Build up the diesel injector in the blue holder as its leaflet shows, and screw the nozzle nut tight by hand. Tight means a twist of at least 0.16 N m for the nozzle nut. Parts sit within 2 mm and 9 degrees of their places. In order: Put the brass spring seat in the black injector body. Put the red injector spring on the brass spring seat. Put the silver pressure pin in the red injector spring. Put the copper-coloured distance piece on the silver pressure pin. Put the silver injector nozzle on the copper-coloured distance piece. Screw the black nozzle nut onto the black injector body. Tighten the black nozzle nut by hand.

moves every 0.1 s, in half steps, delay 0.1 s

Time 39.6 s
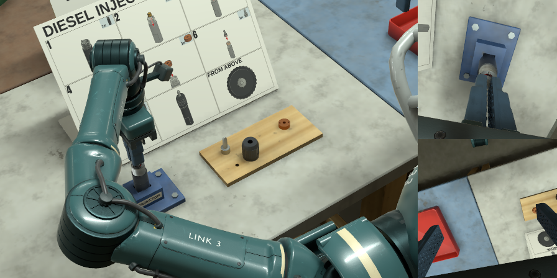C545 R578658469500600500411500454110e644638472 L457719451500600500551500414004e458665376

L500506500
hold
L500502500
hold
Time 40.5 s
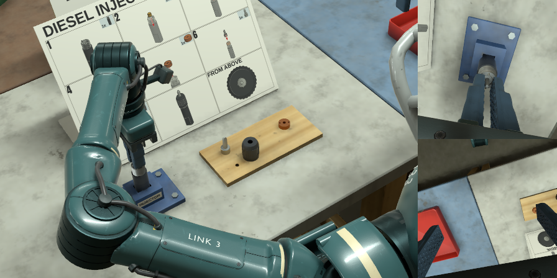C545 R578658469500600500411500454110e644638472 L457720451500600500551500414015e457665376

hold
L500496500500500500519
L500492500
L500486502
L502480502
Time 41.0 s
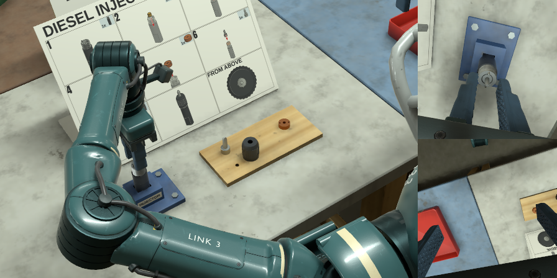C545 R578658469500600500411500454110e644638472 L457719450500600500551500414028e458665376

L502476500
L500474500
L498478500
L500484500
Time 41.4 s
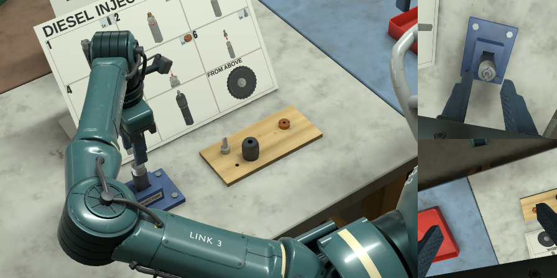C545 R578658469500600500411500454110e644638472 L457714451500600500551500414033e458663376

L500490500
hold
hold
L500500500
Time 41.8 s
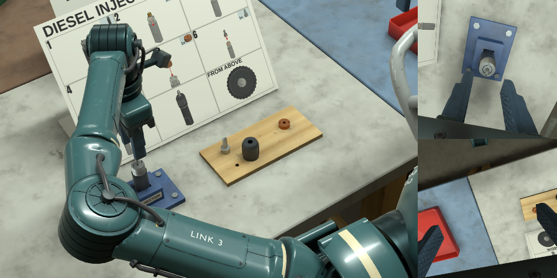C545 R578658469500600500411500454110e644638472 L457712451500600500551500414033e459663376

hold
L504500502
L514502507500502500500
L527504515500506500500e507490514
L537506523500508500500e509488522
L549506530500510500500e511488530
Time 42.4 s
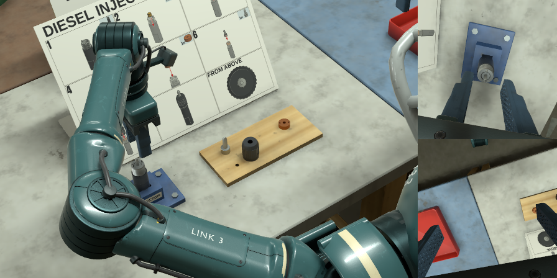C545 R578658469500600500411500454110e644638472 L460712452500600500549500413033e459662378

L564508538500514500500e516488539
L570508543500516500500e518488547
L572510543500516500500e520490549
L570512541500514498500e522492549
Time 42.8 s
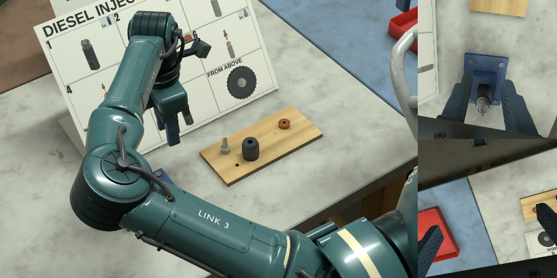C545 R578658469500600500411500454110e644638472 L473714460499600500540500409033e463659387

L568510539500514498500
L570510541502516500500
L570510543502516500500
L570510545500516500500
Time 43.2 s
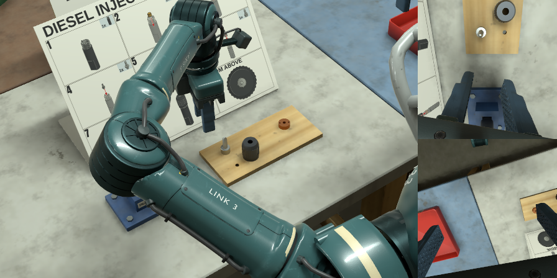C545 R578658469500600500411500454110e644638472 L491717471500600500528500404033e470658401

L570508543500514500500
L570510541500514500500e540498550
L568510539502516500500e542498548
L568512539502516500500e542504548
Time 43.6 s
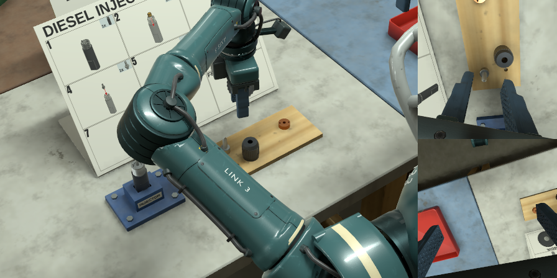C545 R578658469500600500411500454110e644638472 L506719481499600500517500401033e479657413

L570512541500514498500e546510550
L566524537500514498500
L553546532500512500500
L535556521
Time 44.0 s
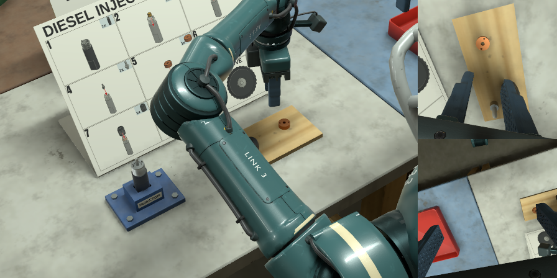C545 R578658469500600500411500454110e644638472 L520722488500600500507500400033e486660422

L516558509502502500500
L502548502
L498536500
L498520500
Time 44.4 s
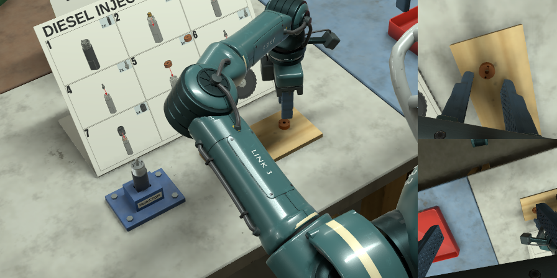C545 R578658469500600500411500454110e644638472 L524734491500600500504500400033e489666427

hold
L500502500
hold
hold
L500502498
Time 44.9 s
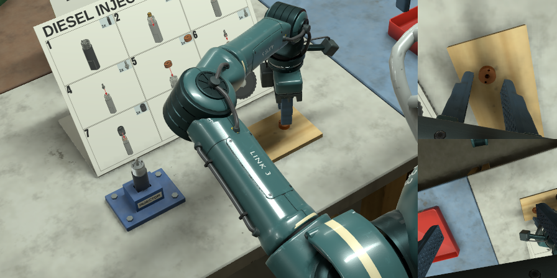C545 R578658469500600500411500454110e644638472 L524737491500600500504500400033e488667427

L500504498
L498508500
L498510500
L500514500
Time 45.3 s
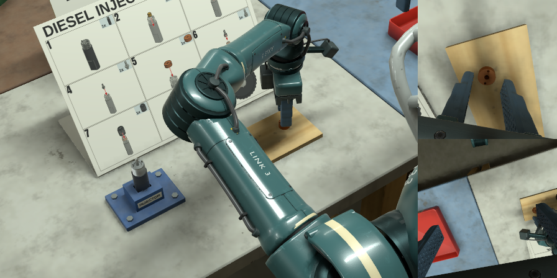C545 R578658469500600500411500454110e644638472 L524738491500600500504500400033e488667427

L500518502
L500518502
L500514502
L500510500
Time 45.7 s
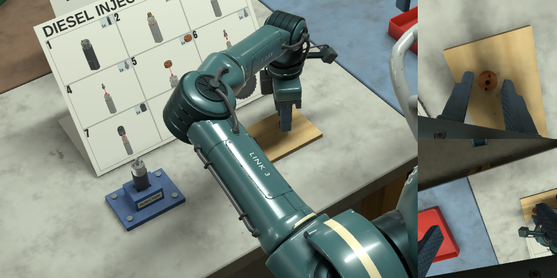C545 R578658469500600500411500454110e644638472 L524742491500600500504500400033e488669428

L500508500
hold
hold
L500500500500500500496
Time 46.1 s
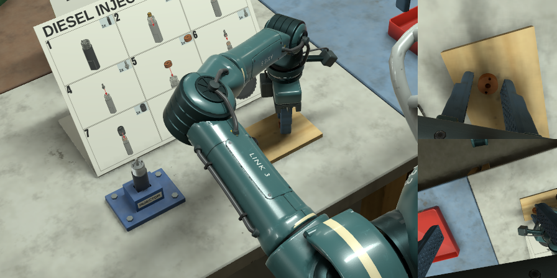C545 R578658469500600500411500454110e644638472 L524743491500600500504500400033e488670428

hold
L500500500500500500496
hold
L500500500500500500496
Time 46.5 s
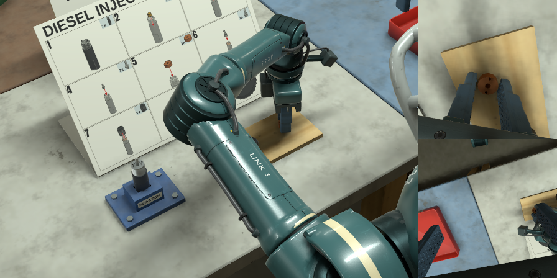C545 R578658469500600500411500454110e644638472 L524743491500600500504500400026e488670428

hold
L500500500500500500496
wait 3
L500490500
L500478500
